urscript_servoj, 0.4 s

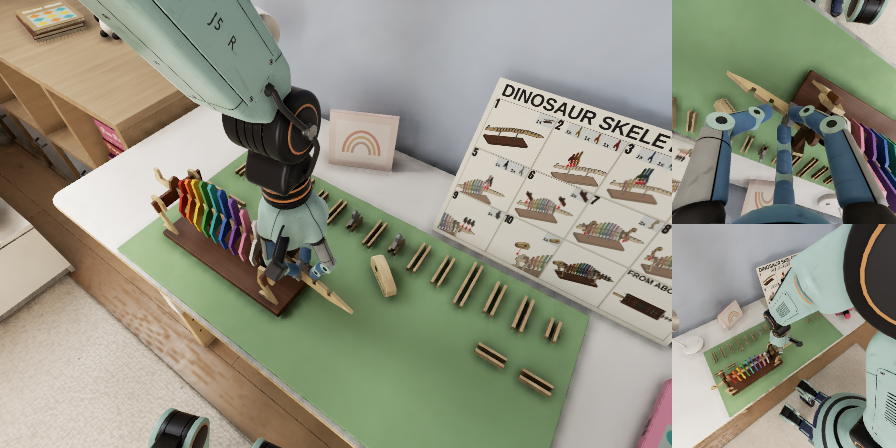R joints 15 17 124 -1 28 -84, 350 -117 126, -1 -6 -100, 35 94 -6, 19, tips 0 -23 147, 13 7 148, -12 7 148. Torso joints 168. Base. Camera 69 -253 600, 60 18 -78, 29 -96 0
servoj([0.2639, 0.2909, 2.1717, -0.0179, 0.4831, -1.4596])
rq_move(221)
set_thumb([0.000, -0.023, 0.147])
set_index([0.013, 0.007, 0.148])
set_middle([-0.012, 0.007, 0.148])
set_torso([0.168])
set_base([0.000, 0.000, 0.0000])

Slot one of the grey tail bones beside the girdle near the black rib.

rq_move(211)
set_thumb([0.000, -0.027, 0.147])
set_index([0.016, 0.008, 0.148])
set_middle([-0.016, 0.009, 0.148])
set_base([0.000, 0.000, -0.0001])
